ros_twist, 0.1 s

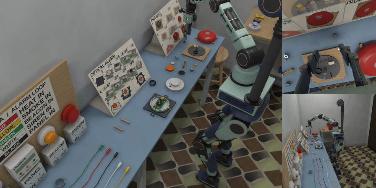R 585 -338 896, -1 1 -100, 15 -99 -1, 62. Base. Camera -217 1255 2046, 43 -55 -71, -79 -61 -1

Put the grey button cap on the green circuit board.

twist: {linear: {x: 0.067, y: -0.052, z: -0.097}, angular: {x: 0.00, y: 0.00, z: 0.00}}
gripper: {position: 0.062}
cmd_vel: {linear: {x: 0.000, y: 0.000}, angular: {z: 0.00}}
